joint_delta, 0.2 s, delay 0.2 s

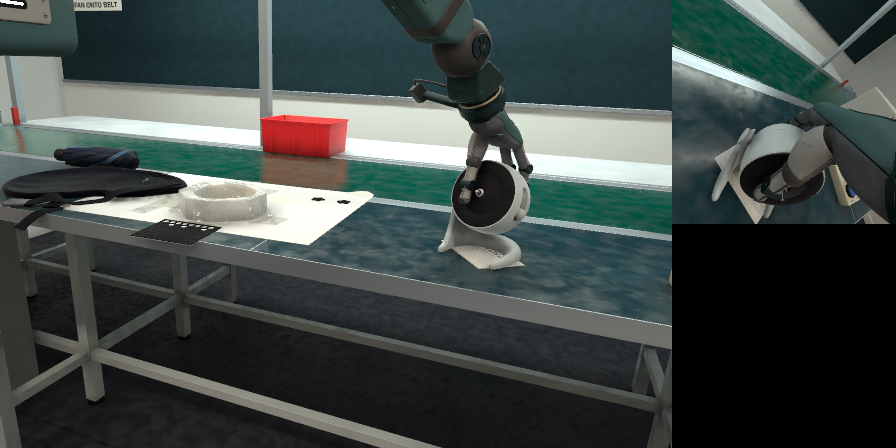R joints -54 79 48 18 0, 488 619 93, -2 -3 -100, 58 81 -3, 91, tips 15 -7 124, 21 97 126, 4 100 126. Torso joints 762. Camera 557 -199 280, -35 89 -30, 93 38 3

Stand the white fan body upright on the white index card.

R500501501499500505t500495499i500508499m500507500
